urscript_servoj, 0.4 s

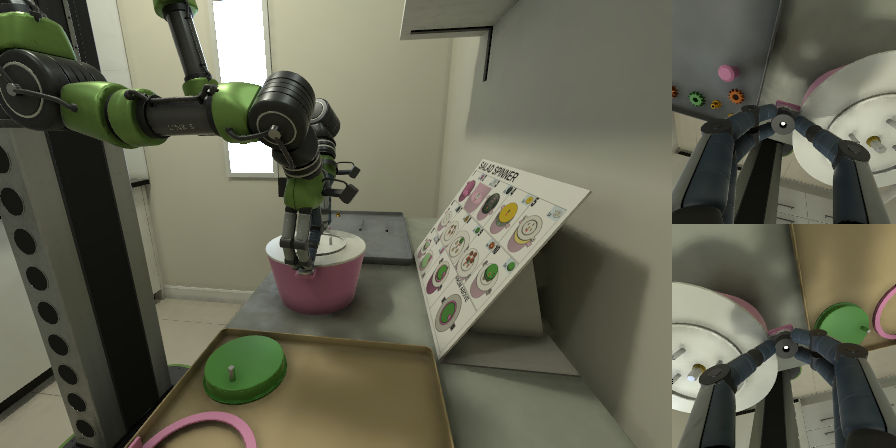R joints -3 15 77 36 -87 97, 561 -136 132, -1 -6 -100, -6 -100 6, 16, tips 0 -16 144, 12 15 145, -12 17 145. L joints -10 7 86 33 -76 116, 524 90 131, -2 5 -100, 32 -95 -6, 17, tips 0 18 144, 12 -15 145, -12 -15 146. Torso joints 800. Base. Camera 727 -580 336, -24 93 -29, 97 25 -1
servoj([-0.0595, 0.2617, 1.3364, 0.6313, -1.5245, 1.6858]) # right
rq_move(223) # right
set_thumb([0.000, -0.016, 0.144]) # right
set_index([0.012, 0.015, 0.145]) # right
set_middle([-0.012, 0.017, 0.145]) # right
servoj([-0.1774, 0.1277, 1.5087, 0.5702, -1.3333, 2.0232]) # left
rq_move(221) # left
set_thumb([0.000, 0.018, 0.144]) # left
set_index([0.012, -0.015, 0.145]) # left
set_middle([-0.012, -0.015, 0.146]) # left
set_torso([0.800])
set_base([0.000, 0.000, 0.0000])

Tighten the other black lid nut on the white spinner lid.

servoj([-0.1188, 0.1370, 1.5040, 0.3081, -1.0722, 2.6063]) # right
rq_move(255) # right
set_thumb([0.000, 0.005, 0.135]) # right
set_index([0.012, 0.003, 0.140]) # right
set_middle([-0.012, 0.001, 0.139]) # right
servoj([-0.1684, 0.2702, 1.3218, 0.6147, -1.8285, 1.2564]) # left
rq_move(252) # left
set_thumb([0.000, 0.000, 0.136]) # left
set_index([0.012, -0.003, 0.140]) # left
set_middle([-0.012, -0.002, 0.141]) # left
set_base([0.000, 0.000, -0.0003])
